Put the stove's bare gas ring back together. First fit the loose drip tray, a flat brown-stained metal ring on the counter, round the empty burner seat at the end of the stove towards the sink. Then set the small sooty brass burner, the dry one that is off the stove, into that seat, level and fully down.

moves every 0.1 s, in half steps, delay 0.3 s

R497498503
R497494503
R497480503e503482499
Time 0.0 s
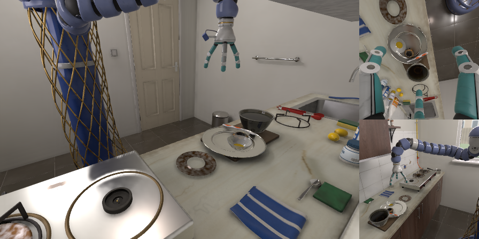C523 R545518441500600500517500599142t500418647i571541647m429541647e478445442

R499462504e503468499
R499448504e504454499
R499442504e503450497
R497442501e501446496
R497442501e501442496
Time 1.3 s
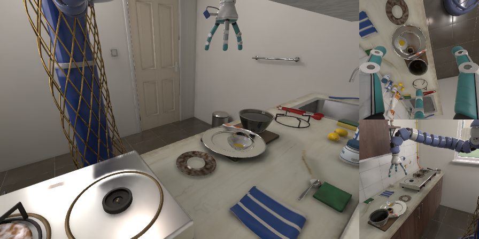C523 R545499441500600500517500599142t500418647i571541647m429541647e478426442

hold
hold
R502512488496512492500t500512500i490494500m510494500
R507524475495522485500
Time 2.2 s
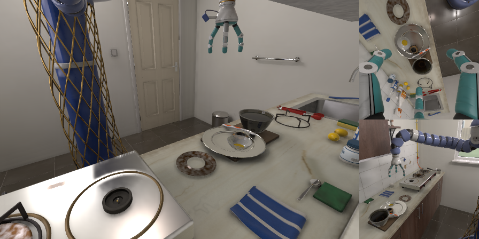C523 R546502438505600498526501597124t500430647i561535647m439535647e476427440

R503508492498508493500t500507500i490494500m510494500
R503508492498508493500t500508500i490494500m510494500
R503508492498508493500t500508500i490494500m510494500
R505504493496506492500t500508500i490494500m510494500
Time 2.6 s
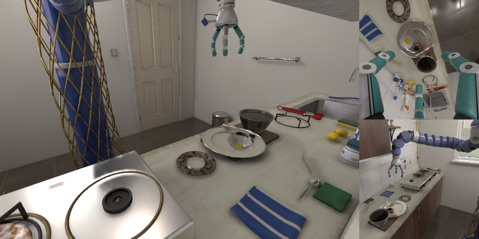C523 R547504436509600497532500595104t500437647i550529647m450529647e473429439

R507504494496506492500t500508500i496498500m504498500
R503506492498508493500t500508500i495498500m505498500
R498514489499512491500t500511500i497498500m503498500e514674567
R495520483500518489500t500502500i495497499m505497499e516674585
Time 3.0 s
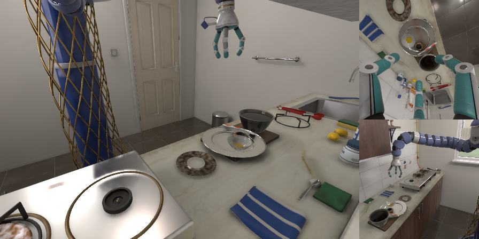C523 R548505434513599495536500593078t500447647i538522647m462522647e472431439

R490528475500524487500t500509498i486492496m514492496e517668594
R485536467501530485500t500502499i498499499m502499499e513658598
R477548459501536485500t500511498i491495498m509495498e508648599
R472556455502540484500t500501501i506504502m494504502e503636595
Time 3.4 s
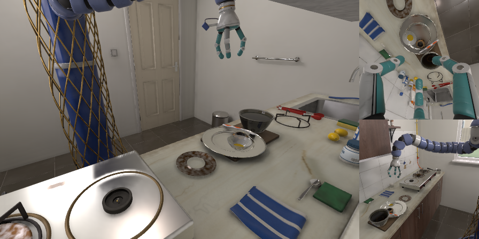C523 R550506434516598494537500593065t500457647i534519647m466519647e473443441

R467564452504546484500e499628596
R462572448505552481500e497624595
R460580447506558479500e500622594
R456586446509566480500e500620581
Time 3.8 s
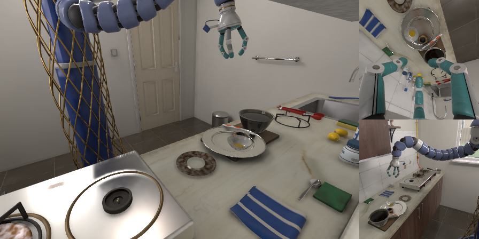C523 R552506431523597492543497590048t500465645i526515645m474515645e474456450

R452588444512572485500i501500500m499500500e501608556
R450586450514576490500
R452570457515574493500
R452566463518574492500
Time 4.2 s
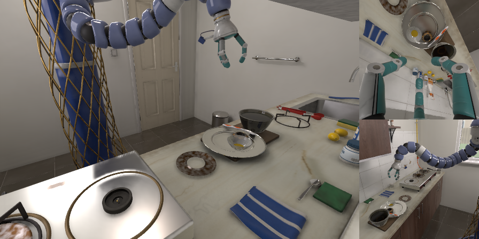C523 R549515424531595490562488577060t500462647i532519647m468519647e474472462

R448564468518574492500
R444560467521576490500e475544504
R443560469521576490500
R443566470523578489500
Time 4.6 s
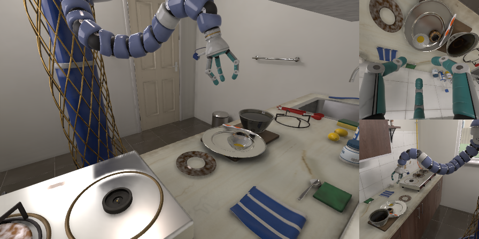C523 R541529416531594486588478542060t500462647i533519647m467519647e472486466

R448574468522578491500
R446564467521578489500
R445562471519576488500
R446566474519576488500
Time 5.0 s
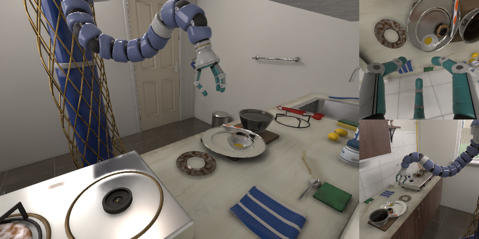C523 R531539410529594484595470498060t500462647i533519647m467519647e468493467

R447568476519576490500
R451572478519574490500
R451574482519572490500
R454576485518570492500
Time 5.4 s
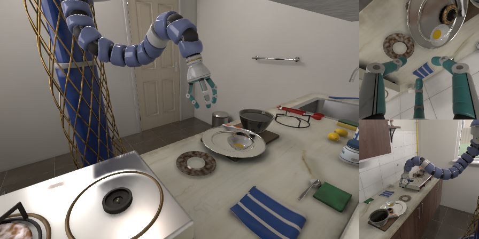C523 R523550404529594483582467454060t500462647i533519647m467519647e464501467

R458576487519568494500
R463578491523564502500
R467580492524562509500
R469580493526560516500
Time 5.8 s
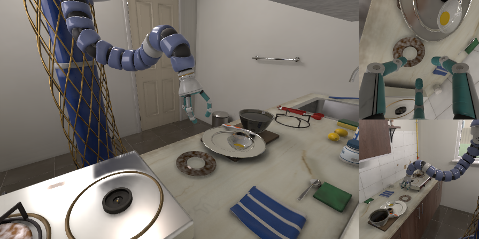C523 R515563400526595482554470421060t500462647i533519647m467519647e459509467

R470582495527556520500
R471582498524552522500
R471584498521548523500
R473576499517540519500
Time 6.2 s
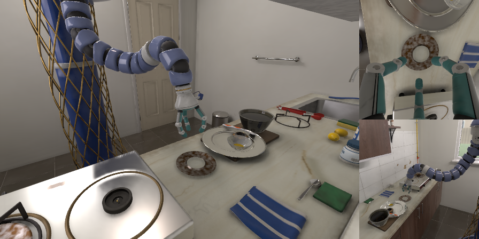C523 R509576399517598487522483404060t500462647i533519647m467519647e457514461

R475564499510528512500
R482540498506516507500
R489518500
hold
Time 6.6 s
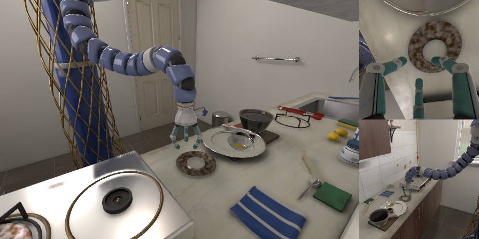C523 R504591398501600496495496400060t500462647i533519647m467519647e456517448

hold
hold
hold
hold
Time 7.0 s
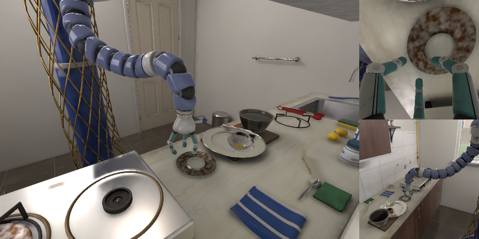C523 R502596398498600499488499401060t500462647i533519647m467519647e455518444

hold
R498496506
hold
hold
R499496502
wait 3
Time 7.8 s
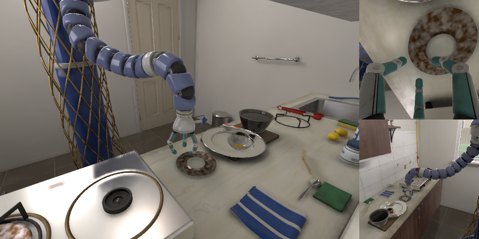C523 R502596398498600499488499401060t500462647i533519647m467519647e455518444

R499500504
R499504504
R499508504
R499510504
R499510504
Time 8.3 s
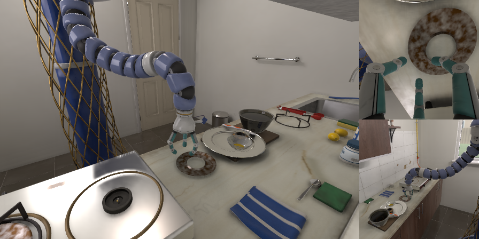C523 R502596398498600499488499401060t500462647i533519647m467519647e455518444

R498510506501500498500
R498510506
R496510505
R497510503
